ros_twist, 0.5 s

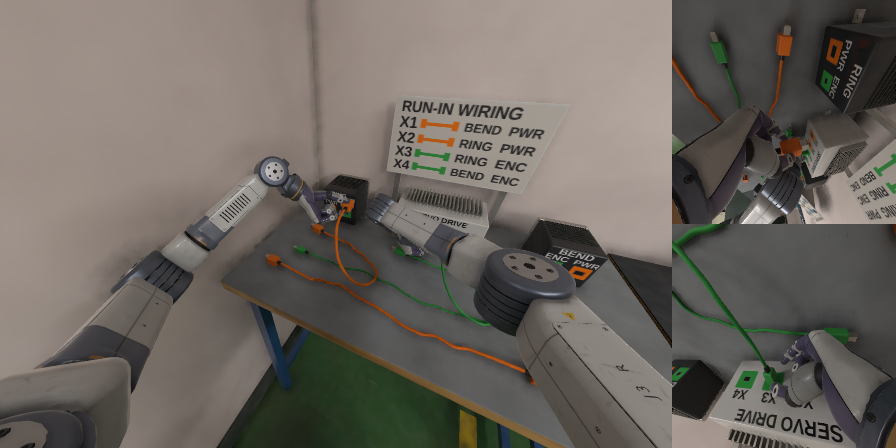R 714 -115 53, 49 -86 -14, -5 13 -99, 20, tips 15 23 124, 15 71 126, 6 43 74, -10 40 66, -22 39 60. L 671 153 160, 43 -90 -8, 4 -7 100, 7, tips 15 -32 124, 15 -64 125, 7 -45 63, -10 -43 56, -22 -42 51. Base. Head 16 36. Camera 134 24 497, 78 22 -59, 28 -96 0

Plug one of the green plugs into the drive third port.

right_twist: {linear: {x: -0.043, y: 0.073, z: 0.079}, angular: {x: 0.26, y: -0.10, z: -0.28}}
right_gripper: {position: 0.019}
right_thumb: {thumb_x: 0.000, thumb_y: 0.000, thumb_z: 0.000}
right_index: {index_x: 0.000, index_y: 0.000, index_z: 0.000}
right_middle: {middle_x: 0.000, middle_y: 0.000, middle_z: 0.000}
right_ring: {ring_x: 0.000, ring_y: 0.000, ring_z: 0.000}
right_little: {little_x: 0.000, little_y: 0.000, little_z: 0.000}
left_twist: {linear: {x: 0.000, y: 0.000, z: 0.000}, angular: {x: 0.00, y: 0.00, z: 0.00}}
left_gripper: {position: 0.000}
left_thumb: {thumb_x: 0.000, thumb_y: 0.000, thumb_z: 0.000}
left_index: {index_x: 0.000, index_y: 0.000, index_z: 0.000}
left_middle: {middle_x: 0.000, middle_y: 0.000, middle_z: 0.000}
left_ring: {ring_x: 0.000, ring_y: 0.000, ring_z: 0.000}
left_little: {little_x: 0.000, little_y: 0.000, little_z: 0.000}
cmd_vel: {linear: {x: 0.000, y: 0.000}, angular: {z: 0.000}}
head: {pan: 0.00, tilt: 0.00}
